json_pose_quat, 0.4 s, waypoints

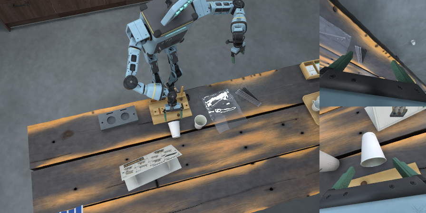R 587 -262 848, 57 -21 -79, -34 -94 1, 110. L 445 404 997, 33 9 -94, -27 96 -1, 110. Base. Camera 1168 -718 2741, -35 20 -92, 50 87 0
{"right": {"position": [0.587, -0.262, 0.848], "rotation": [0.060, 0.932, -0.163, 0.317], "gripper": 0.110}, "left": {"position": [0.445, 0.404, 0.997], "rotation": [0.172, -0.132, 0.976, 0.021], "gripper": 0.110}, "base": [0.000, 0.000, 0.000]}

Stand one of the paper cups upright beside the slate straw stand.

{"right": {"position": [0.628, -0.277, 0.794], "rotation": [0.060, 0.933, -0.161, 0.315], "gripper": 0.104}}
